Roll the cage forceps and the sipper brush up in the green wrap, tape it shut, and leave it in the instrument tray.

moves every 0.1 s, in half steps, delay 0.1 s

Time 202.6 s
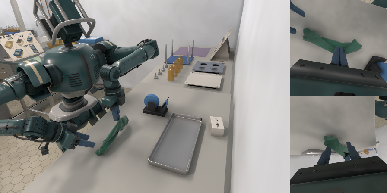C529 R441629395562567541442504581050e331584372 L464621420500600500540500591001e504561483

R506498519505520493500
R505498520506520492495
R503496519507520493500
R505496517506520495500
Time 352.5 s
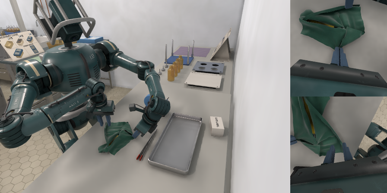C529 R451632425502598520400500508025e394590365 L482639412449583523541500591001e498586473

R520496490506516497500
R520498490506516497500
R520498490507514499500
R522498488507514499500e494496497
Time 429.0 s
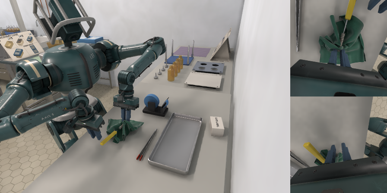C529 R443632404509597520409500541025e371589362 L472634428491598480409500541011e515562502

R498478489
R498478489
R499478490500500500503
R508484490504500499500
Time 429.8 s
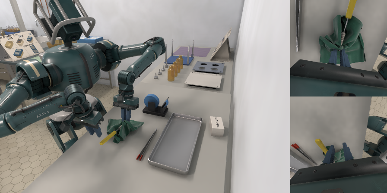C529 R446626400511596526409499541027e371588361 L472634428491598480409500541011e515562502

R523496493509500495505
R520496492510500496500
R519496491510500496500
R519498491509500495503
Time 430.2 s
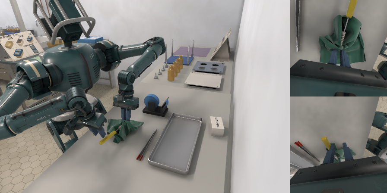C529 R450625398514594532409499541027e372589362 L472634428491598480409500541011e515562502

R519498491509500495500 L500500500500500500497
R519496491509500495500 L500500500
R519494491510500496500
R514496495
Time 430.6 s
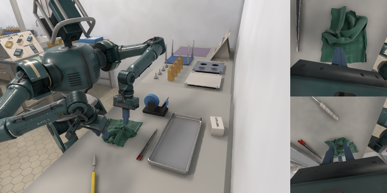C529 R455624396517590539409500541030e373590362 L472634428491598480409500540000e515562502

hold
hold
hold
hold
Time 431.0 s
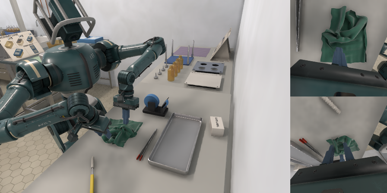C529 R456624396517590540409500540030e374590362 L472633428491598480409500540000e515562502

hold
R511508503496500501500 L514502509
R524518505491500502500 L527506518497500500500
R538526509488500505500 L540510526496500501500
R543530512487500506503 L542510529
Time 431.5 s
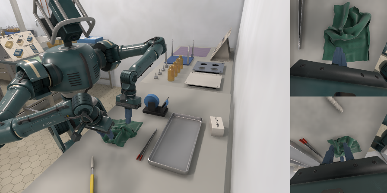C529 R460627397516592536409500540030e379591362 L477634431491597479409500540000e517564507

R546534512484500506500 L542510529499500501500
R545532511484500506496 L534510523499500501500
R539528508486500505500e553494511 L521510514
R531522507488500505500 L507508505
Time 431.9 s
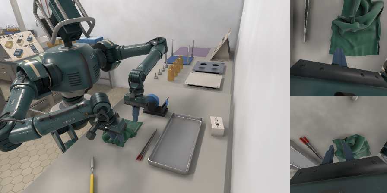C529 R469633400511596526408500540029e392592365 L484637435490597477409500540000e519566515

R517518501 L500510500
R506516500 L499512499
R500518500 L499514499
R499520501 L500514500
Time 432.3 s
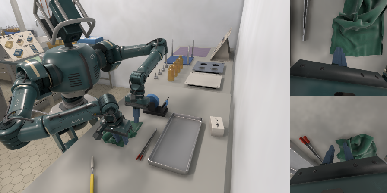C529 R471637400510597523409500540029e394592366 L484639435490597478409500540000e519567515

R499520501 L500512500e500498497
R500516500 L500510500
R500508500
hold
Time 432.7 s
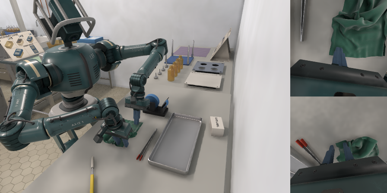C529 R471640400510597523408500540029e394593366 L484640435490597477409500540000e519567514

hold
hold
R500500500500500500495
hold
R500500500500500500495
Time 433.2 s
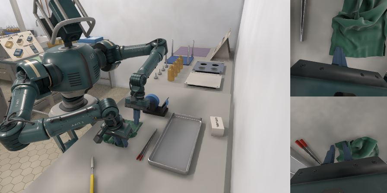C529 R471640400510597523408500540024e394593366 L484640435490597477409500540000e519567514

hold
R500500500500500500495
hold
R500502500500500500496
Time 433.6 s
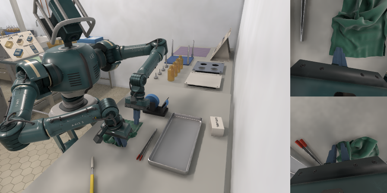C529 R471640400510597523408500540014e394593366 L484640435490597477409500540000e519567514

hold
R500500500500500500497
hold
R501500499500500500497
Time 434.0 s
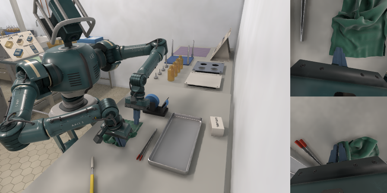C529 R471640400510597523408500540005e394593366 L484640435490597477409500540000e519567514

hold
R500500500
hold
hold
R500500500500500500505
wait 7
R499496496 L500504500
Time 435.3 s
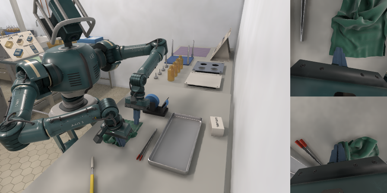C529 R471640400510597523408500540002e394593366 L484640435490597477409500540000e519567514

R498490491
R496486490
R496486490 L500506500
R496492487
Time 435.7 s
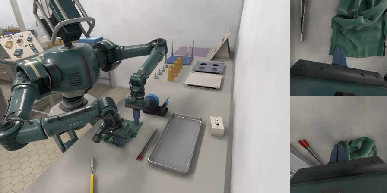C529 R470638398510597523408500540002e393592365 L484640435490597477409500540000e519567514

R497498484
R495502483
R492502480
R493502477
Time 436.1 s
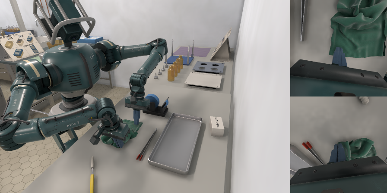C529 R469638395510597523408500540002e391592365 L484640435490597477409500540000e519567514

R491502476
R490502474
R490504474
R491504476
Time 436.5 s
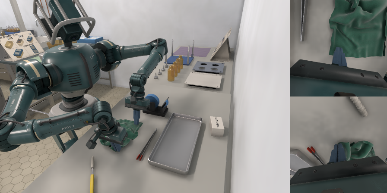C529 R467638389510597523408500540002e388592364 L484640435490597477409500540000e519567514

R492502480
R492502483
R494502484
hold
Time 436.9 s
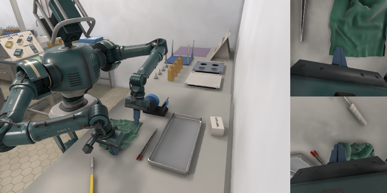C529 R465638386510597523408500540002e386592363 L484640435490597477409500540000e519567514

R499500496
hold
R500500500
hold
L501504501500500500506
L503500500
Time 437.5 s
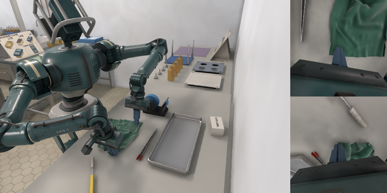C529 R465638385510597523408500540002e385592363 L484640435490597477409500540002e519567515

L503494500500500500507
L504488499
L506486500500500500507
L508492500501500499500
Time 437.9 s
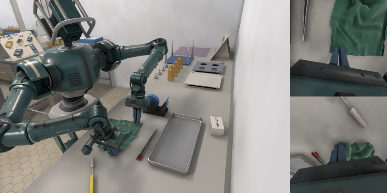C529 R465638385510597523408500540002e385592363 L485638435490597477409500541013e519567515

L511498501504500499509
L514500501506500497500
L514500501507500496506
L514500501507500496500
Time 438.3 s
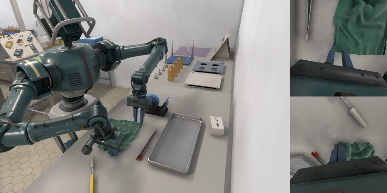C529 R465638385510597523408500540002e385592363 L488638435492598482409500541027e519566514

L513502499506500497500
L507506499
L503510500
L500512500
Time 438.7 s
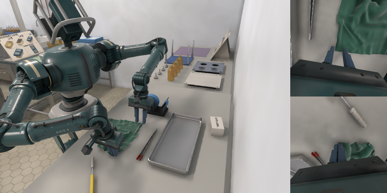C529 R465638385510597523408500540002e385592363 L489640435493598484409500541027e518566513

L500512500
L500508500
hold
hold
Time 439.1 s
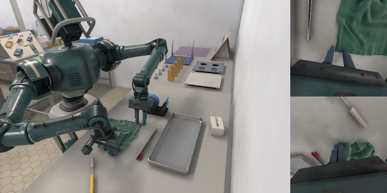C529 R465638385510597523408500540002e385592363 L489641435493598484409500540027e519567513

hold
L500502500500500500496
L500504500
L500504500500500500495
L500504500500500500495
hold
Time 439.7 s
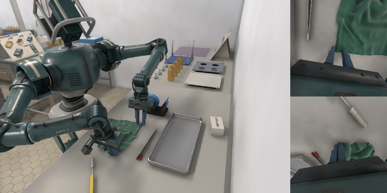C529 R465638385510597523408500540002e385592363 L489641435493598484409500541019e519567513

L500504500500500500495
hold
L501504499500500500496
hold
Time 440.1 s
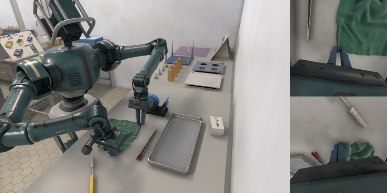C529 R465638385510597523408500540002e385592363 L489641435492598483409500541010e519567513

L500502500500500500497
hold
L500502500500500500497
hold
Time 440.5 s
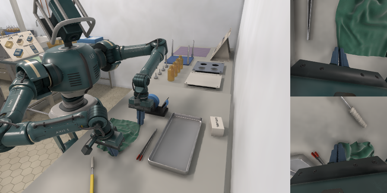C529 R465638385510597523408500540002e385592363 L489641435492598484409500540001e519567513

hold
hold
R496488501 L494486503
R490476501 L490470507500500500505
R487468501 L485460508
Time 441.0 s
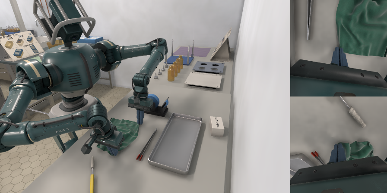C529 R464635385510597523409500540002e385591363 L488637436492598483409500540001e519566514

R486468502 L484460509
R481462506 L481458509
R474458510 L475456512
R471454510 L468454513e491468502
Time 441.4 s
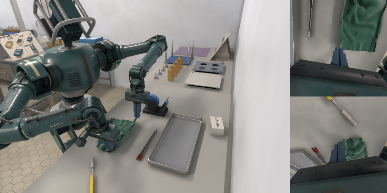C529 R460628387510597523409500540002e382588362 L484629438492598483409500540001e518561515

R471454510 L467452511
R473454511e483476496 L470454511
R473454511 L471456510
R471456510 L471456510
